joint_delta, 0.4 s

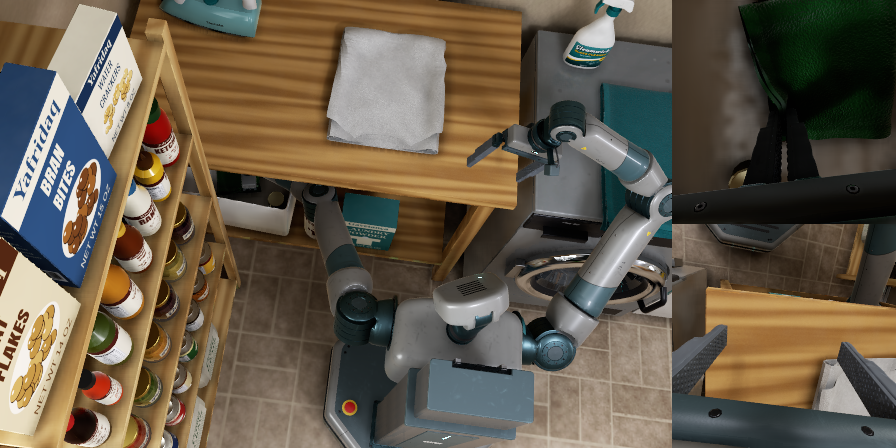R joints 125 26 -68 94 -49 103 -94, 438 -44 972, 0 31 -95, 0 95 31, 128. L joints 66 14 101 43 106 68 40, 633 636 232, 5 1 -100, 97 22 5, 7. Torso joints 273. Camera -327 325 2403, 37 0 -93, 12 -99 5

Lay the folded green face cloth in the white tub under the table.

L501501498504496507493493
